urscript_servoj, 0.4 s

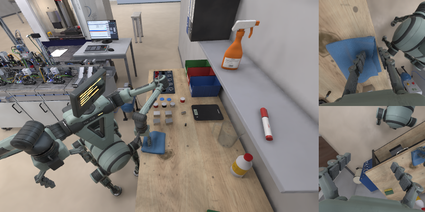R joints 142 41 -102 85 -52 115 -132, 467 -215 277, 0 0 -100, 0 100 0, 116. L joints 120 47 -103 118 -68 89 19, 442 146 32, 1 0 -100, -77 -64 0, 42. Torso joints 292. Camera 879 -119 826, -53 50 -69, 71 71 -4
servoj([2.4729, 0.7143, -1.7833, 1.4755, -0.9107, 2.0114, -2.3029]) # right
rq_move(0) # right
servoj([2.0938, 0.8166, -1.7897, 2.0581, -1.1854, 1.5540, 0.3246]) # left
rq_move(164) # left
set_torso([0.292])

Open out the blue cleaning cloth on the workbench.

servoj([2.4724, 0.7137, -1.7835, 1.4744, -0.9108, 2.0117, -2.3033]) # right
servoj([2.0927, 0.8171, -1.7912, 2.0609, -1.1896, 1.5518, 0.3268]) # left
rq_move(252) # left
